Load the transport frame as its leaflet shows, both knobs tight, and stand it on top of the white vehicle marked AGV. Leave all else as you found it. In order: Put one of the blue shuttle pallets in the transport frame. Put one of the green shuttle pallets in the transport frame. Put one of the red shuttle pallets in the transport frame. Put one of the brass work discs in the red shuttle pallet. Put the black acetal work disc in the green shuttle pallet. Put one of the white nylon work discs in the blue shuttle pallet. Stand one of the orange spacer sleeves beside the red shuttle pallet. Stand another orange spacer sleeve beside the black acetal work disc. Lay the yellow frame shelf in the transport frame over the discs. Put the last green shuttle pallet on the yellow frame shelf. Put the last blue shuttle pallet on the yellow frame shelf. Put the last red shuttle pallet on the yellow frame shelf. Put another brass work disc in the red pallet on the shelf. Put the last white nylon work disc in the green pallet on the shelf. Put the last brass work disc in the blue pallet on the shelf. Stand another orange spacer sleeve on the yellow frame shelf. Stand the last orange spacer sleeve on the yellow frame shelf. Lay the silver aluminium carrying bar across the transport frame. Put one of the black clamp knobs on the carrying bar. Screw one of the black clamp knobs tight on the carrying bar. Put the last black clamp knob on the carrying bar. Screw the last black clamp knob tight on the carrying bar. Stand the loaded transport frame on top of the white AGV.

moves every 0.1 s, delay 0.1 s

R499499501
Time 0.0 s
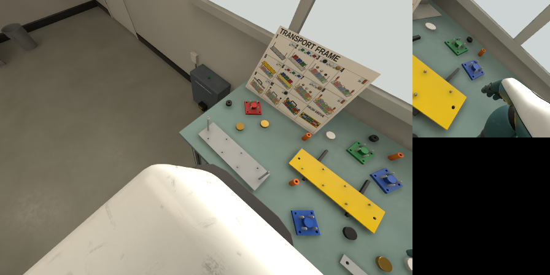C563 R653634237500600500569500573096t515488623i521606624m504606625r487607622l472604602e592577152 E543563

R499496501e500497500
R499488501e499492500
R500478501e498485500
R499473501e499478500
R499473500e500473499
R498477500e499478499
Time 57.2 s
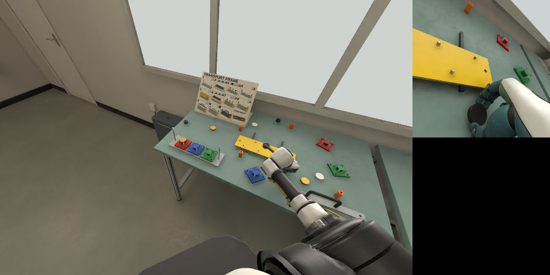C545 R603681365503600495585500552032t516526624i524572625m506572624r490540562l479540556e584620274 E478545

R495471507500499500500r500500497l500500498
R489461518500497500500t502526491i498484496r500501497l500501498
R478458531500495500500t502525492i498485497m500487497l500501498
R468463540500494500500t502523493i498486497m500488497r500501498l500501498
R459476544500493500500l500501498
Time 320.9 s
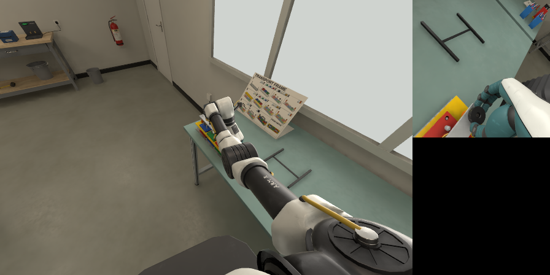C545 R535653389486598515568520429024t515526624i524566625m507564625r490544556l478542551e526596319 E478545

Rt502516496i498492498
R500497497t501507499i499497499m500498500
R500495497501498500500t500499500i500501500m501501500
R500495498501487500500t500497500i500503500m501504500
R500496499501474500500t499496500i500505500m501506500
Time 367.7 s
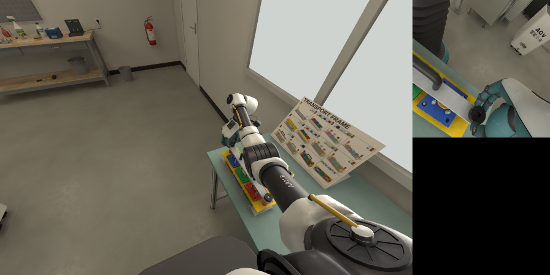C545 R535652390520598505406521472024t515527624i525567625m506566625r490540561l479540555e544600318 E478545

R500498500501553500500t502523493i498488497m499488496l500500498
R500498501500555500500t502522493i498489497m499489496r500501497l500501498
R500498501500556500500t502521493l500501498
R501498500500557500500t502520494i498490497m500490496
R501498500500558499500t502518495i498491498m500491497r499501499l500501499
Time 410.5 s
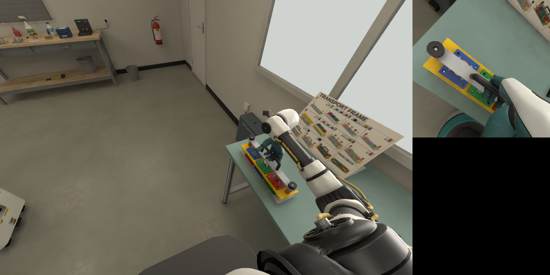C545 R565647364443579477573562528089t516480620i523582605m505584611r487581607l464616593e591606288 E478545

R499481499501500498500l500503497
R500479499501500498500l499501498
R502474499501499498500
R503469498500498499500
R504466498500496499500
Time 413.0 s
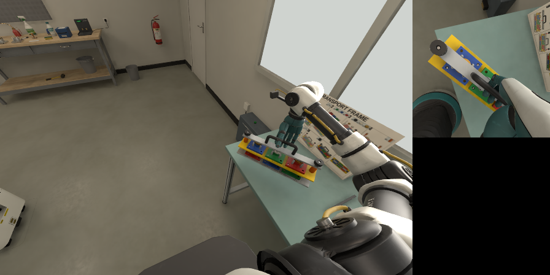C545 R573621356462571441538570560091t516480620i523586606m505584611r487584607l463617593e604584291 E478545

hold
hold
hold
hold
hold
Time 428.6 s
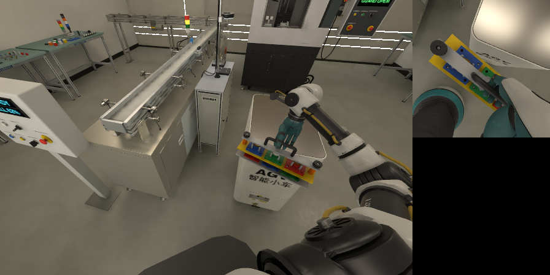C545 R573622355460568438535573558091t516480620i523587607m505584611r486584608l463618592e604585293 E478545

B500470513
B500475511
B500479509
B500485506
B500490504
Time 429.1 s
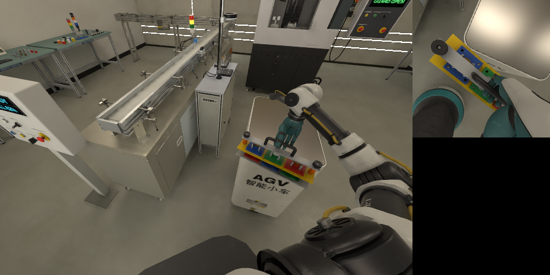C545 R572622355460568438535573558091t516480620i523587607m505584611r486584607l463618592e603585291 E478545

hold
hold
B501499501
B500498501
B500496501
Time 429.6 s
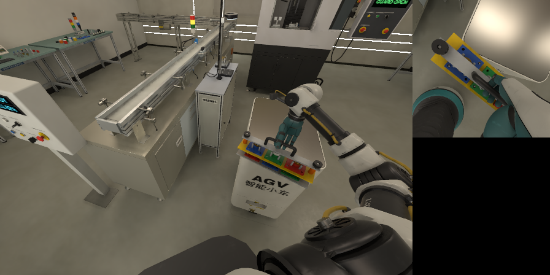C545 R573622355460568438536573558091t516480620i523587607m505584611r486584608l463618592e604585292 E478545

B500495502
B500494503
B500494503
B500493503
B500492503
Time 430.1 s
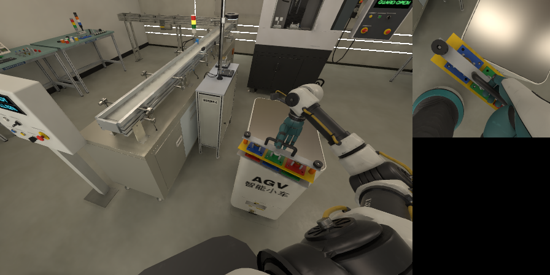C545 R573622355460568438535573558091t516480620i523587607m505584611r486584608l463618592e603585291 E478545

B500491504
B500490504
B500490504
B500490504
B500489505
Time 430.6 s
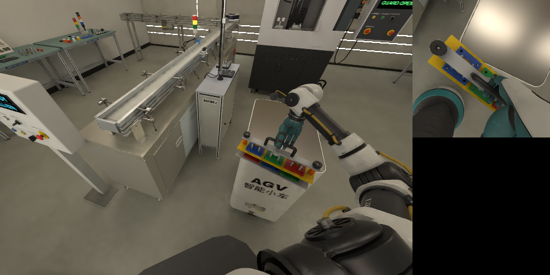C545 R573622355460568438535573558091t516480620i523587607m505584611r486585607l463618592e604585292 E478545

B500489505
B500489505
B500489505
B500488505
B500489505
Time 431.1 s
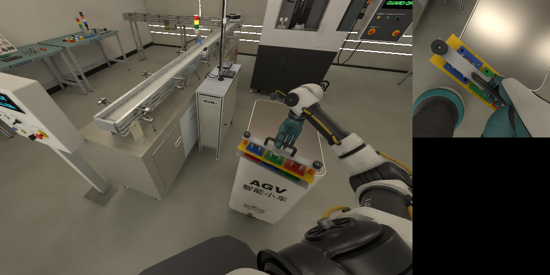C545 R573622355460568438535573558091t516480620i523587607m505584611r486584607l463618592e604585292 E478545

B500489504
B500490504
B500490504
B500491504
B500492504
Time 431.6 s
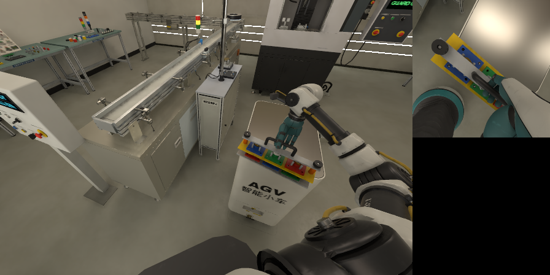C545 R573622355460568438536573558091t516480620i523587607m505584611r486584608l463618592e603585291 E478545

B500492503
B500493503
B500494502
B500495502
B500496502
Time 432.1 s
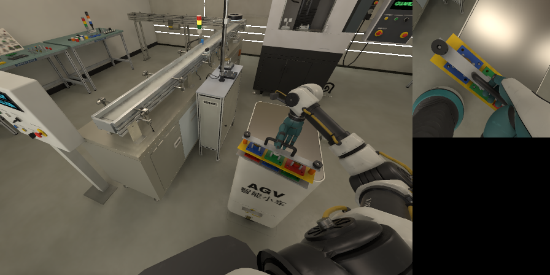C545 R573622355460568438535573558091t516480620i523587607m505584611r486584607l463618592e603585291 E478545

B500498502
B500499501
hold
hold
B500499500
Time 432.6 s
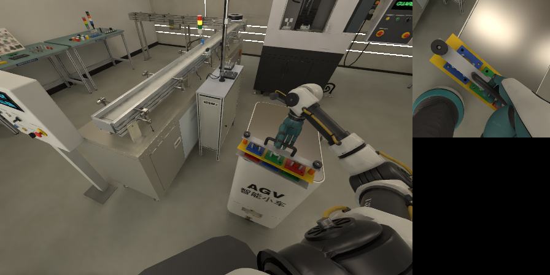C545 R573622355460568438535573558091t516480620i523587607m505584611r486584607l463618592e603585291 E478545

hold
B500498500
hold
B500498501
B500498502
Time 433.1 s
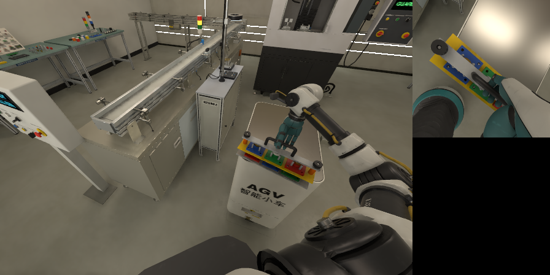C545 R573622355460568438535573558091t516480620i523587607m505584611r486584607l463618592e603585291 E478545

B500497502
B500497501
B500496501
B500496502
B500496502
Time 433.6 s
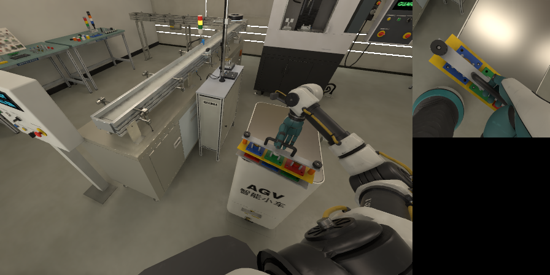C545 R573622355460568438535573558091t516480620i523587607m505584611r486584607l463618592e604585291 E478545

B500496502
B500495502
B500495502
B500495502
B500495502
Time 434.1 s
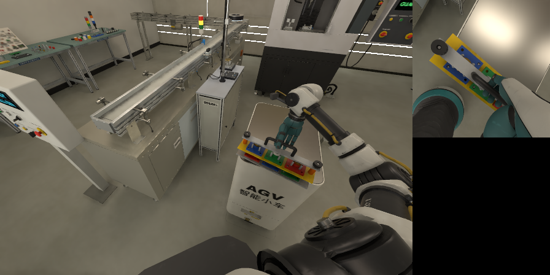C545 R573622355460568438535573558091t516480620i523587607m505584611r486584607l463618592e604585291 E478545

B500495502
B500495502
B500494502
B500494503
B500494503
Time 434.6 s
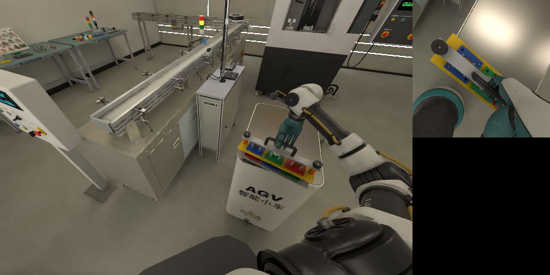C545 R573622355460568438536573558091t516480620i523587607m505584611r486584607l463618592e604585291 E478545

B500494502
B500494502
B500495503
B500495503
B500494502
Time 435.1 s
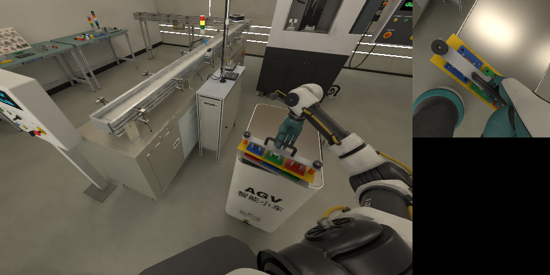C545 R573622355460568438535573558091t516480620i523587607m505584611r486584608l463618592e603585291 E478545

B500494502
B500495502
B500495502
B500495502
B501495502
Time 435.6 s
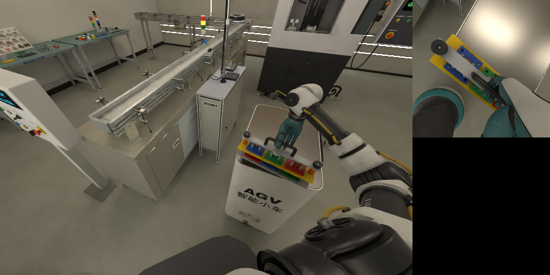C545 R573622355460568438535573558091t516480620i523587607m505584611r486584608l463618592e604585291 E478545

B501495502
B500496502
B499496502
B500496502
B500496502
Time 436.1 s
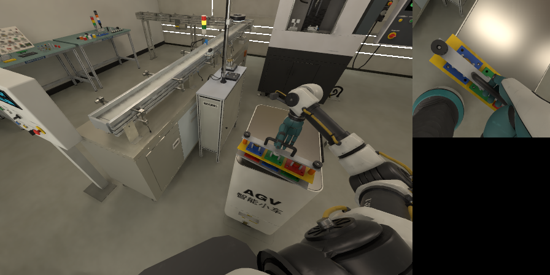C545 R573622355460568438535573558091t516480620i523587607m505584611r486585607l463618592e604585291 E478545

B500497501
B500497501
hold
B500498501
hold
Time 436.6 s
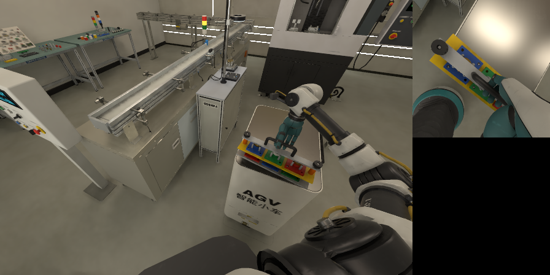C545 R573622355460568438535573558091t516480620i523587607m505584611r486585607l463618592e603585291 E478545

B500498501
hold
hold
hold
B500495502
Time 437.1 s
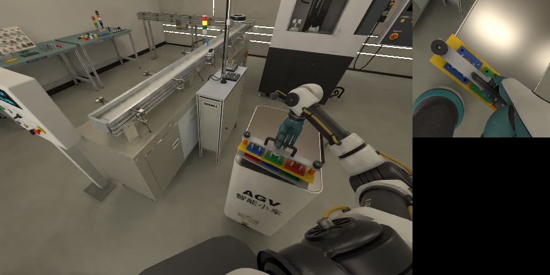C545 R573622355460568438535573558091t516480620i523587607m505584611r486584607l463618592e603585291 E478545

B500487505
B500479509
B500471512
B501464515
B501459518
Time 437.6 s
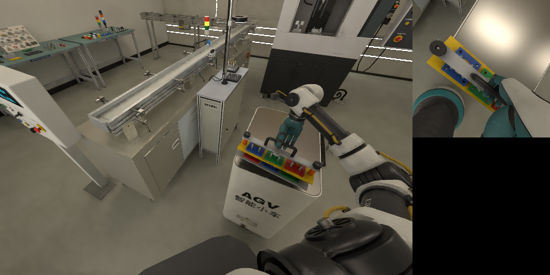C545 R574622355460568438535573558091t516480620i523586607m505584611r486584607l463618592e606585293 E478545

B501456519
B501455519
B501455519
B500458519
B500462517
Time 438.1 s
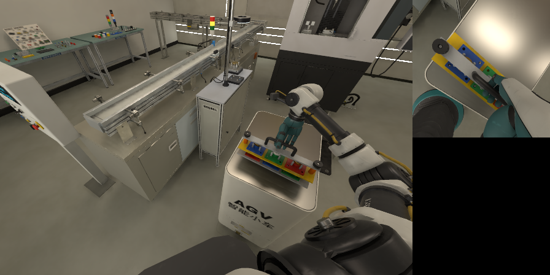C545 R573622355460568438535573558091t516480620i523587607m505584611r486584607l463618592e604585292 E478545

B500467514
B501473511
B500482508
B500490504
hold
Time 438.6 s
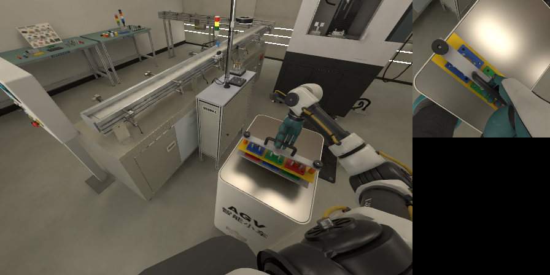C546 R572622354460568438535573558091t516480620i523587607m505584611r486585607l463618592e602585290 E478545

hold
hold
hold
hold
hold
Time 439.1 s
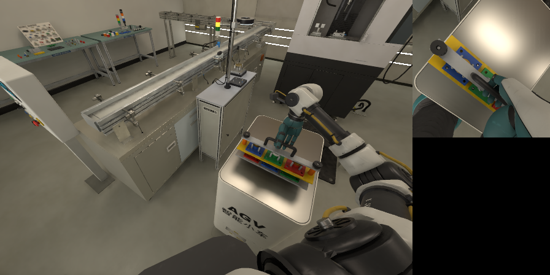C545 R573622355460568438535573558091t516480620i523587607m505584611r486585608l463618592e604585292 E478545

hold
hold
hold
hold
R499497497500500500500
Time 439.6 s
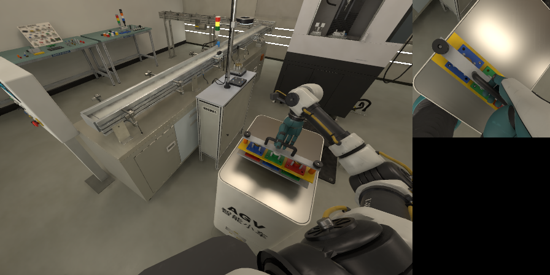C545 R573622355460568438535573558091t516480620i523587607m505584611r486585608l463618592e603585291 E478545

hold
R500496499
hold
hold
hold
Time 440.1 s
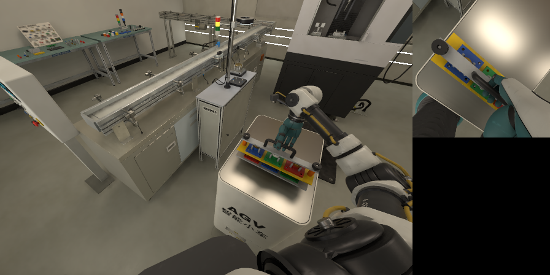C545 R573623354458565436533576555091t516480620i523587607m505584611r486585608l463618592e602587291 E478545

hold
hold
hold
hold
hold
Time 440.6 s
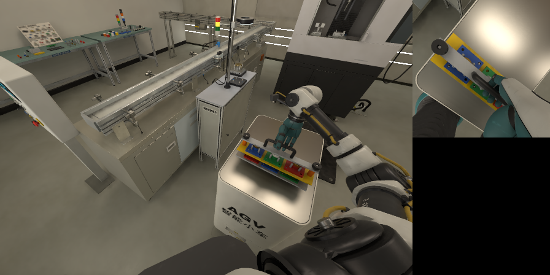C545 R573623354458565436534576556091t516480620i523587607m505584611r486585608l463618592e602587292 E478545

hold
hold
hold
hold
hold
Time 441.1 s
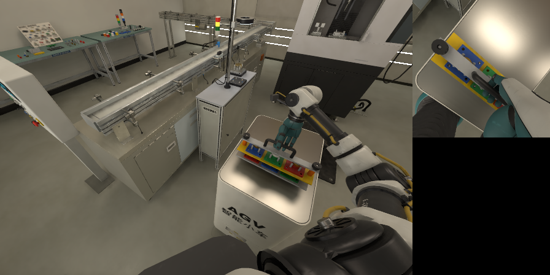C545 R573623354458565436533576556091t516480620i523587607m505584611r486585608l463618592e602587292 E478545

hold
R499498498507499494500
R497505496510498492500
R495510494512497491500
R496511495512497492500
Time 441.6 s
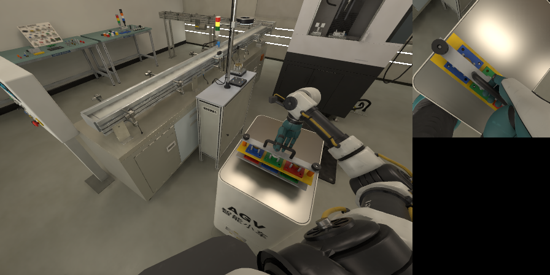C545 R572627353463570439536571560091t516480620i523587607m505584611r486585608l463618592e605585288 E478545

R497509497510498493500
R499505499
R499503501505500496500
R500502502505500496500
R500501502
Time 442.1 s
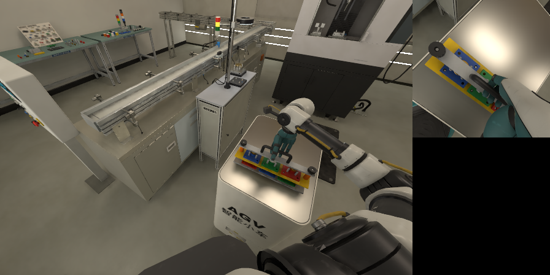C545 R571635352468576443537565566091t516480620i523586607m505584611r486584608l463618592e606588285 E478545

R500500501
R500501500505500497500
R499504498
R499506497503500497500
R498507497
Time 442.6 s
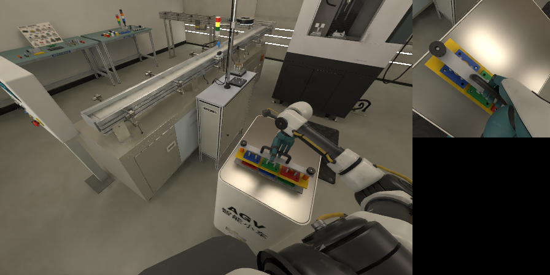C545 R572638354469579447538562569089t516480620i523583605m505584611r487581606l463618592e605590285 E478545

R498506497
hold
R500501499501500500500
R500500499
hold
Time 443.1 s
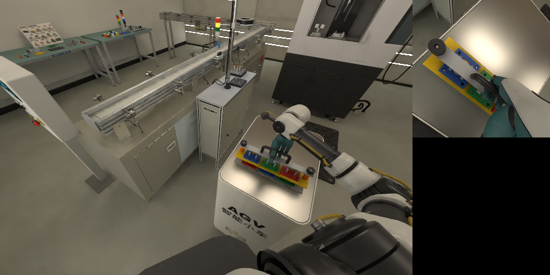C545 R573640354471580448539560570088t516480620i523580605m505584611r487579606l463618592e606591285 E478545

hold
R504497509499501500500
R509495518
R510491522
R510486520500500499500
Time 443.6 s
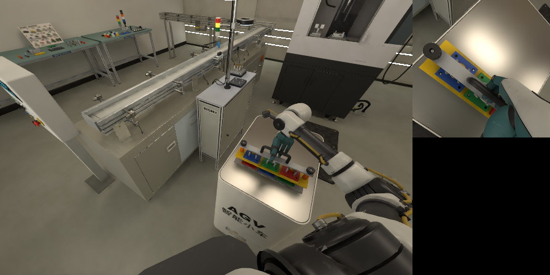C545 R575639359470580448540561569088t516480620i523580605m505584611r487579606l463618592e600596289 E478545

R506476512501500498500
R501469504502500498500
R499464499
R499463498502499499500
R499464498502500499500
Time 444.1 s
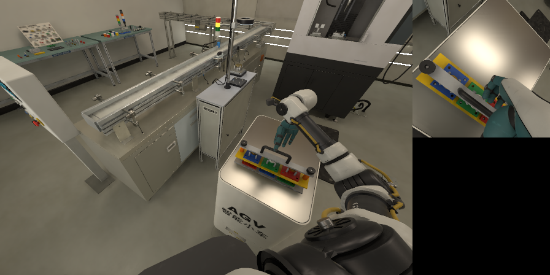C545 R577626363471581449541558570088t516480620i523580605m505584611r487579606l463618592e601591293 E478545

R499464499502500499500
R499466499502500499500
R499469500
R499480499
R498491499500500500500
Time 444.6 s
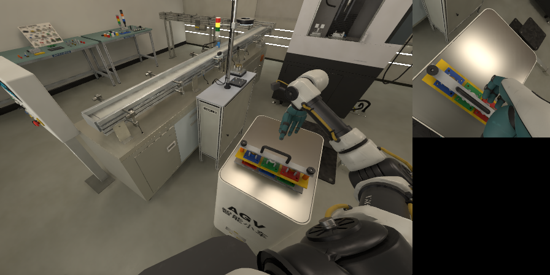C545 R578610363473584452542555572088t516480620i523580605m505584611r487579606l463618592e603583295 E478545

R499498499
hold
hold
hold
hold
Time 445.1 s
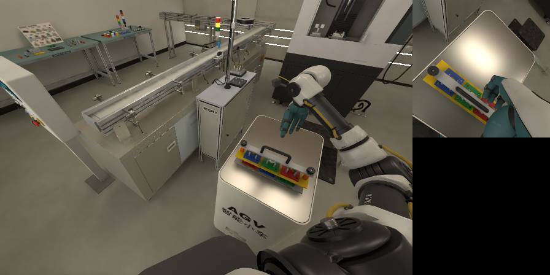C545 R578610363473583452542555572088t516480620i523580605m505584611r487579606l463618592e603583295 E478545

hold
hold
hold
hold
hold
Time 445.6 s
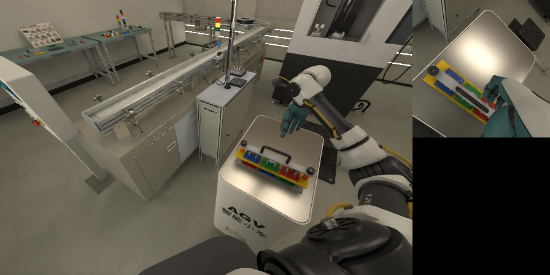C545 R578610363473583452542555572088t516480620i523580605m505584611r487579606l463618592e603583295 E478545

done
